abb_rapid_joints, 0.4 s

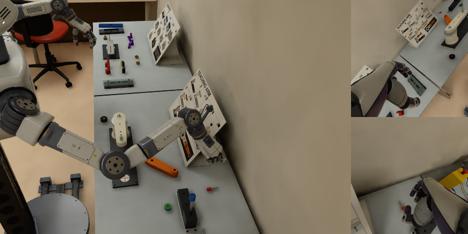R joints 55 35 -34 66 17 -87 79, 712 -436 167, 19 11 -98, 38 -93 -3, 14, tips 17 26 106, 17 68 108, 6 43 74, -10 41 66, -21 39 60. L joints 89 98 -77 116 107 -66 -18, 421 410 305, 0 0 -100, -82 58 0, 65, tips 15 -7 125, 24 -87 126, 7 -87 126, -10 -41 66, -22 -39 60. Torso joints 731. Base. Camera 146 -1116 1119, 37 66 -65, 90 -44 6
T_ROB_R: MoveAbsJ [55.2,35.0,-33.6,66.2,16.8,-87.0,79.3], vmax, fine, tool0;
T_ROB_R: g_MoveTo 14.5;
T_ROB_R: Set_thumb [16.9,26.1,106.2];
T_ROB_R: Set_index [17.3,67.7,107.8];
T_ROB_R: Set_middle [6.2,43.4,74.5];
T_ROB_R: Set_ring [-9.7,40.7,66.2];
T_ROB_R: Set_little [-20.9,39.4,59.7];
T_ROB_L: MoveAbsJ [89.1,98.1,-76.5,116.3,106.6,-65.7,-17.7], vmax, fine, tool0;
T_ROB_L: g_MoveTo 64.6;
T_ROB_L: Set_thumb [15.3,-7.0,124.6];
T_ROB_L: Set_index [24.0,-86.6,125.6];
T_ROB_L: Set_middle [6.7,-86.6,125.5];
T_ROB_L: Set_ring [-9.8,-40.7,65.6];
T_ROB_L: Set_little [-21.6,-39.1,59.7];
Set_torso [730.7];
Set_base [0.0,0.0,0.0];

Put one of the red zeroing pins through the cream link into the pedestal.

T_ROB_R: MoveAbsJ [50.5,32.8,-33.1,62.3,8.3,-86.4,97.2], vmax, fine, tool0;
T_ROB_R: Set_thumb [17.0,26.2,106.2];
T_ROB_R: Set_index [17.1,67.5,107.0];
T_ROB_R: Set_middle [6.4,43.5,74.9];
T_ROB_R: Set_ring [-9.8,40.8,66.2];
T_ROB_R: Set_little [-21.4,39.4,59.7];
T_ROB_L: g_MoveTo 64.5;
T_ROB_L: Set_thumb [15.5,-7.2,124.6];
T_ROB_L: Set_index [24.0,-86.8,125.6];
T_ROB_L: Set_middle [6.6,-87.5,125.5];
T_ROB_L: Set_ring [-9.8,-40.6,65.3];
T_ROB_L: Set_little [-21.3,-38.8,59.3];
